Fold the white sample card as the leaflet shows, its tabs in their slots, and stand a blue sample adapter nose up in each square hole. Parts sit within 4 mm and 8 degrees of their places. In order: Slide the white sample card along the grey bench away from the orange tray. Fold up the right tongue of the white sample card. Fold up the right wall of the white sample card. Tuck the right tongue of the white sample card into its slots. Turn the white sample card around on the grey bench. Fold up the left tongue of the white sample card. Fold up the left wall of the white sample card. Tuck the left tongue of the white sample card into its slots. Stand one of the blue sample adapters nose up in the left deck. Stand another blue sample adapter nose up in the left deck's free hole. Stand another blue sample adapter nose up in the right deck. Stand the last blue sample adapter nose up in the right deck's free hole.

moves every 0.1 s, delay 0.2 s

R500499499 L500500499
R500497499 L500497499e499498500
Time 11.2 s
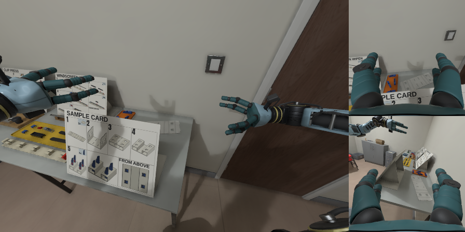C540 R553569336401507510508477597112t519434631i519566631m481566631r481434631e623534262 L431537332530507595595506469112t519566631i519434631m481434631r481566631e377562220 E488539

R500491499e500492500 L500491498e500492500
R500483499e500484500 L499483498e500484500
R500473498e500476499 L500474498e500482504
R500467498e499471499 L500468499e500479506
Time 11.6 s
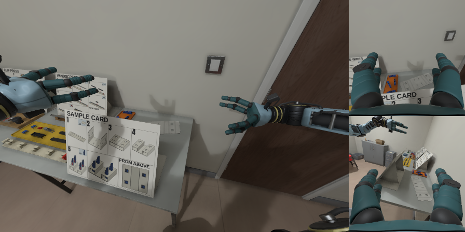C540 R553569336401507510508477597112t519434631i519566631m481566631r481434631e623534262 L431536332530507595595506470112t519566631i519434631m481434631r481566631e377563220 E488539

R500468498e499471499 L500467499e500478506
R500471499e500473500 L500471499e500477503
R500472499e500473501 L500472499e500475501
R500472499e500473501 L500472498e500473500
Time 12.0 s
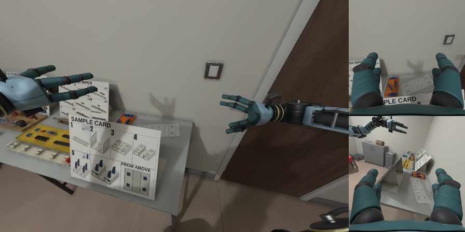C540 R553568335401507510508477597112t519434631i519566631m481566631r481434631e623534261 L431535332530507595595506470112t519566631i519434631m481434631r481566631e377564221 E488539

R500472498e500473501 L500472498e500473501
R500472498e500473500 L500472498e500473500
R500474498e501474501 L500474499e500473499
R500479499e501477503 L500479499e500468494
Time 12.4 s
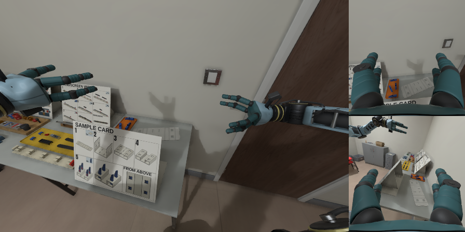C540 R553567335401507510508477597112t519434631i519566631m481566631r481434631e623533261 L431535332530507595595506470112t519566631i519434631m481434631r481566631e377563221 E488539

hold
hold
hold
hold
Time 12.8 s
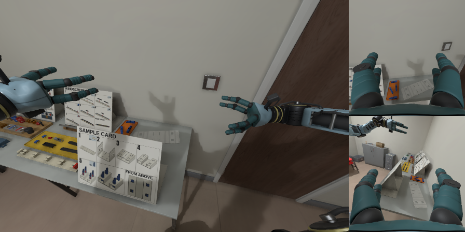C540 R553569336401507510508477597112t519434631i519566631m481566631r481434631e623534262 L432537332530507595595506469112t519566631i519434631m481434631r481566631e377562220 E488539

hold
R498499498501499500500
R495500495504497499500
R490503491510492499500
R484506486519486498500
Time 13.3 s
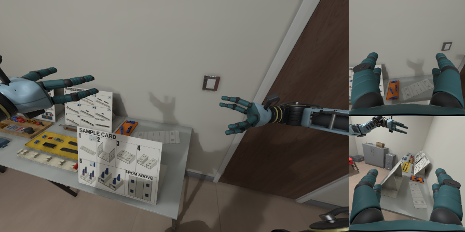C540 R552569335401507509507476597112t519434631i519566631m481566631r481434631e623534262 L431536332530507595595506470112t519566631i519434631m481434631r481566631e377562220 E488539

R479509481528480499500
R478512477538477499500
R482515476547475500500
R490519479556475501500e507556509
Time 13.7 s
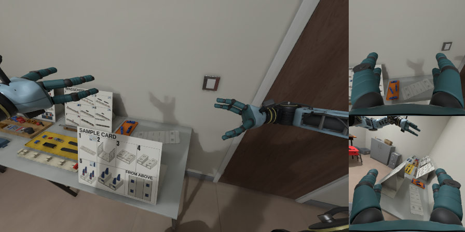C540 R545573329401509490487447584112t519434631i519566631m481566631r481434631e625542266 L431537332530507595595506470112t519566631i519434631m481434631r481566631e377562220 E488539

R501524485563478501500e505565503
R516530495569483500500e503571491
R534538506572490497500e499576481
R555547514571498492500e496574467 L500499498
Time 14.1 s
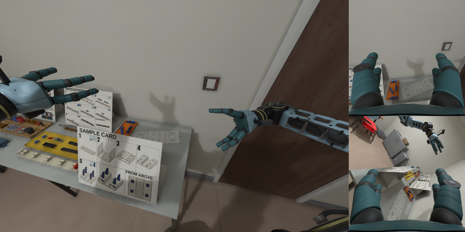C540 R546581325405520476474407527112t519434631i519566631m481566631r481434631e627561267 L432537332530507595595506470112t519566631i519434631m481434631r481566631e377562219 E488539

R579556519568506484500
R605564515560513474500
R630572502550518465500
R650576479537522457500e477541426
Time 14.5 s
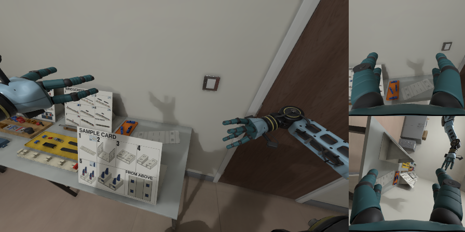C540 R570598331410543505459417462112t519434631i519566631m481566631r481434631e625584255 L431536332530507595595506469112t519566631i519434631m481434631r481566631e377562219 E488539

R662576449522524451500e473530423
R664569416508524449500e470519423
R654557388496523450500e469509427
R636541369487520455500e469501433
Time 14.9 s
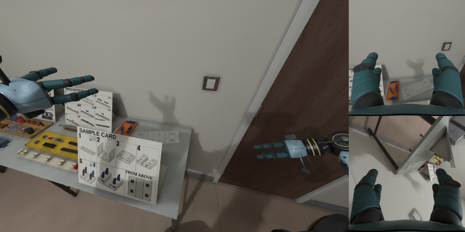C540 R620623317445573540418459460112t519434631i519566631m481566631r481434631e617596231 L431537332530507595595506469112t519566631i519434631m481434631r481566631e377562220 E488539

R611526363481518462500e471495442
R585512371479515469500e474492453
R559503392480512477500e479491464
R537499422485508484500e485492476
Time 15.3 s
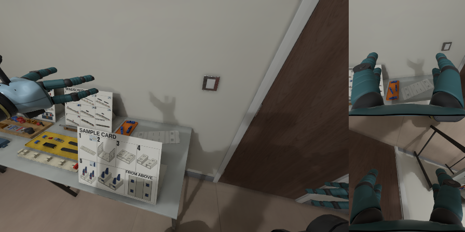C539 R653632281482592535403488480112t519434631i519566631m481566631r481434631e607596212 L431536332530507595595506469112t519566631i519434631m481434631r481566631e377562220 E488539

R520498454490505491500e492494486
Re497497494
hold
hold
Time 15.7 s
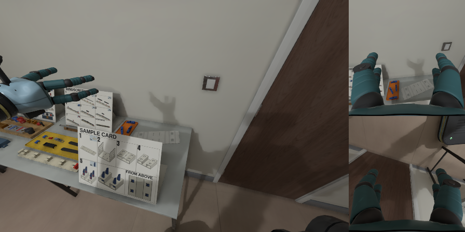C539 R663632261497597523401499488112t519434631i519566631m481566631r481434631e603595206 L431536332530507595595506470112t519566631i519434631m481434631r481566631e377562220 E488539

hold
hold
hold
hold
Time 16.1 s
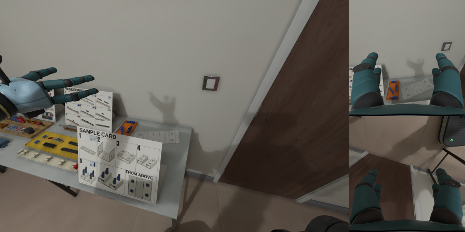C540 R663632261497597522401500488112t519434631i519566631m481566631r481434631e604594206 L431536332530507595595506470112t519566631i519434631m481434631r481566631e377562220 E488539

hold
R499499501
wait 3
B500500501
B499500504
B498499511
B497498518
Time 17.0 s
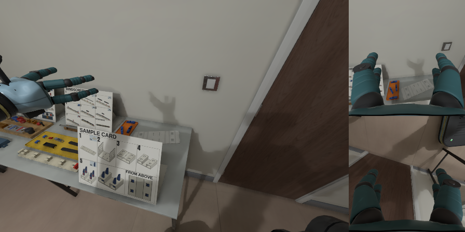C540 R663631261497597522401500488112t519434631i519566631m481566631r481434631e604594206 L431536332530507595595506470112t519566631i519434631m481434631r481566631e377562220 E488539

B495497525
B494497532
B493496539
B492495545
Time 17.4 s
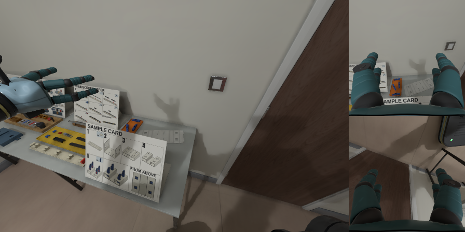C540 R663631261497597522401500488112t519434631i519566631m481566631r481434631e604594206 L431536332530507595595506470112t519566631i519434631m481434631r481566631e377562220 E488539

B490494551
B489494556
B489493562
B488493567
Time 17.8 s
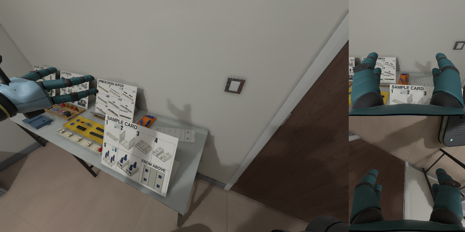C540 R663631261497597522401500488112t519434631i519566631m481566631r481434631e603594204 L431536332530507595595506470112t519566631i519434631m481434631r481566631e377562224 E488539

B487492571
B486492574
R500500499 B486491577
B486491580
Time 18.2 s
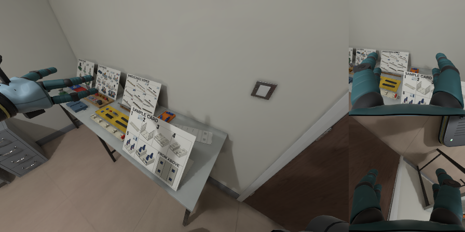C540 R663631261497597522401500488112t519434631i519566631m481566631r481434631e603594204 L431536332530507595595506469112t519566631i519434631m481434631r481566631e377562225 E488539

B485491583
B484490585
B484490585
B485490586
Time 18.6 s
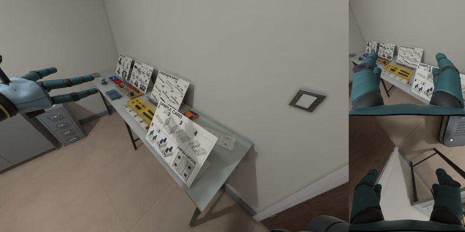C540 R663631261497597522401500488112t519434631i519566631m481566631r481434631e603594204 L431536332530507595595506469112t519566631i519434631m481434631r481566631e377562225 E488539

B485490586
B485490585
B485491583
B485491581
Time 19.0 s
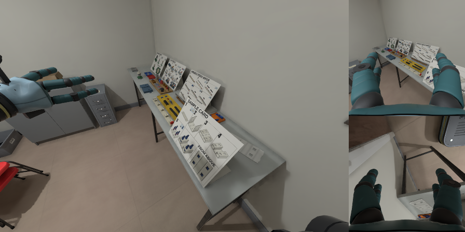C540 R663631261497597522401500488112t519434631i519566631m481566631r481434631e603594204 L431536332530507595595506469112t519566631i519434631m481434631r481566631e377562225 E488539

B485491579
B486492576
B487492572
B488492567
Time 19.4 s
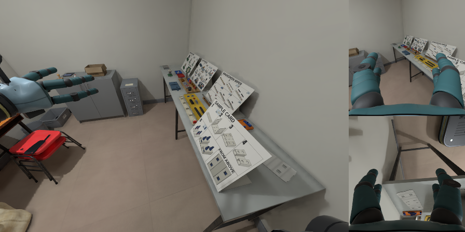C539 R663631261497597522401500488112t519434631i519566631m481566631r481434631e603594204 L431536332530507595595506469112t519566631i519434631m481434631r481566631e377562225 E488539

B489493563
B489494558
B490494553
B491495547
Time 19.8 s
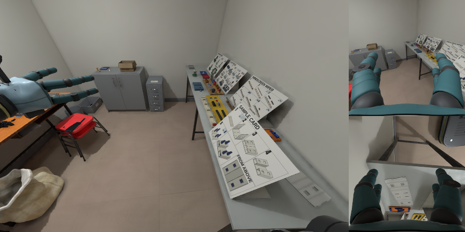C540 R663631261497597522401500488112t519434631i519566631m481566631r481434631e603594205 L431536332530507595595506469112t519566631i519434631m481434631r481566631e377562223 E488539

B493496541
B494496535
B495497528
B496498521
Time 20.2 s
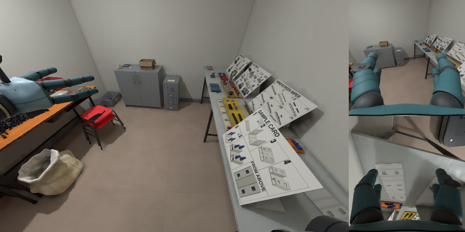C539 R663631261497597522401500488112t519434631i519566631m481566631r481434631e604594206 L431536332530507595595506470112t519566631i519434631m481434631r481566631e377562221 E488539

B497499513
B499499507
hold
hold
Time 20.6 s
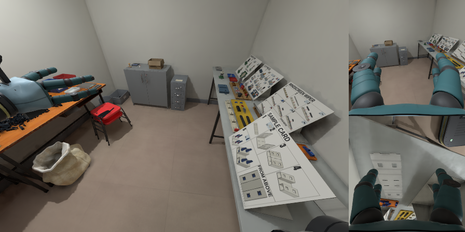C539 R663631261497597522401500488112t519434631i519566631m481566631r481434631e604594206 L431536332530507595595506470112t519566631i519434631m481434631r481566631e377562221 E488539

hold
hold
hold
E497500
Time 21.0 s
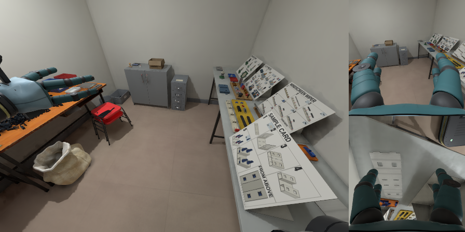C540 R663631261497597522401500488112t519434631i519566631m481566631r481434631e604594206 L431536332530507595595506470112t519566631i519434631m481434631r481566631e377562220 E488539

E480501
E452503
E419506
E388508
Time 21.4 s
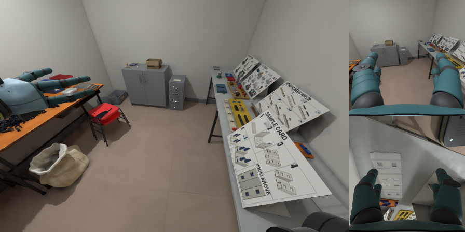C540 R661631272496597522402500481112t519434631i519566631m481566631r481434631e605594213 L424536327523507597597506476112t519566631i519434631m481434631r481566631e378562211 E484539

E365510
E353511
E353511
E364510
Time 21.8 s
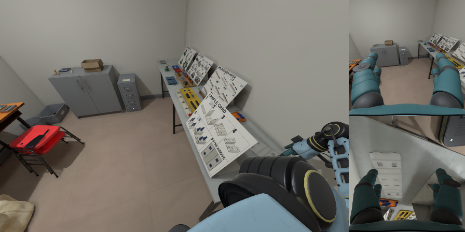C542 R609631354484597516430500429112t519434631i519566631m481566631r481434631e597594274 L384535264464507593593506536112t519566631i519434631m481434631r481566631e412561143 E450542

E386508
E418506
hold
hold
